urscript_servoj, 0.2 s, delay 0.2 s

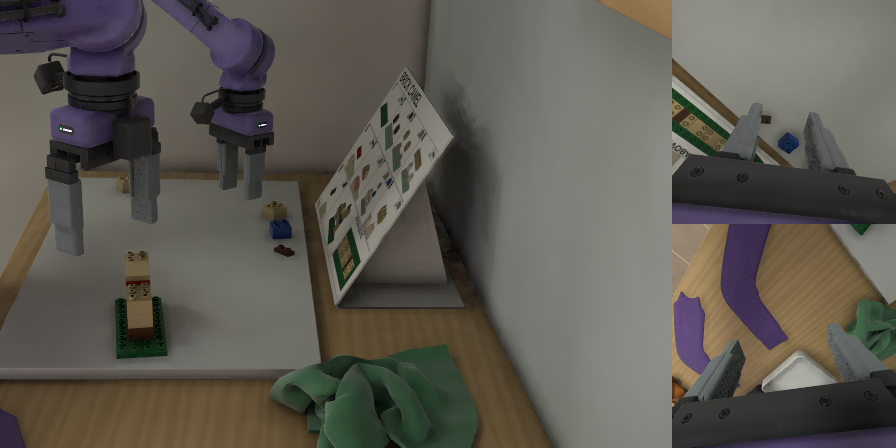R joints 159 56 35 106 88 109 -148, 454 -318 281, 0 0 -100, 56 83 0, 94. L joints 135 19 24 87 -16 -69 85, 563 218 135, 0 -1 -100, -66 75 0, 49. Torso joints 703. Base. Camera 617 -1268 662, 6 93 -37, 100 -5 5
servoj([2.7752, 0.9697, 0.6040, 1.8461, 1.5381, 1.8962, -2.5875]) # right
rq_move(0) # right
servoj([2.3551, 0.3349, 0.4161, 1.5145, -0.2797, -1.2096, 1.4922]) # left
rq_move(123) # left
set_torso([0.703])
set_base([0.000, 0.000, 0.0000])

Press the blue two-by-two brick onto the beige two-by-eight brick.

servoj([2.7742, 0.9689, 0.6037, 1.8450, 1.5382, 1.8962, -2.5883]) # right
servoj([2.1893, 0.4532, 0.4856, 1.2633, -0.3478, -1.3527, 1.0667]) # left
